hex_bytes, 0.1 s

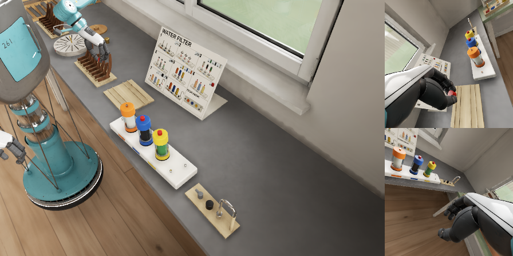R -542 682 519, 0 100 0, 99 0 -17, 33, tips 15 23 124, 24 71 125, 6 71 126. L -404 691 1061, 0 100 0, -97 0 24, 8, tips 14 -35 124, 24 -56 125, 7 -60 125. Base. Camera 948, 0 73 68, 100 0 0

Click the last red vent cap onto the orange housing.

800800800800800800A64800800800800800800800800800800800800800800800FFF80080080080080080080080080082676E83F
